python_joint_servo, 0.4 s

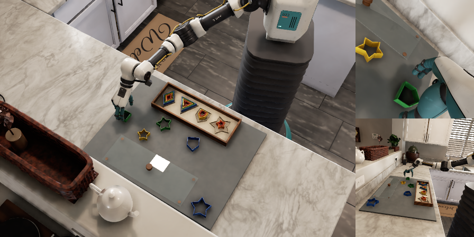R joints 25 54 58 53 -58 -10, 466 -673 69, 1 1 -100, 96 -29 0, 78, tips 15 0 124, 24 93 125, 7 93 126, -10 40 66, -22 39 60. Torso joints 454. Base. Camera 1430 -257 1642, -52 -9 -85, -18 98 1
arm.servo_j([0.443, 0.940, 1.017, 0.930, -1.014, -0.166])
arm.gripper.move(0.078)
arm.move_thumb(0.015, 0.000, 0.124)
arm.move_index(0.024, 0.093, 0.125)
arm.move_middle(0.007, 0.093, 0.126)
arm.move_ring(-0.010, 0.040, 0.066)
arm.move_little(-0.022, 0.039, 0.060)
torso.move(0.454)
base.move(0.000, 0.000, 0.000)

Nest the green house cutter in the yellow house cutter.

arm.servo_j([0.504, 0.890, 0.929, 0.838, -0.988, -0.155])
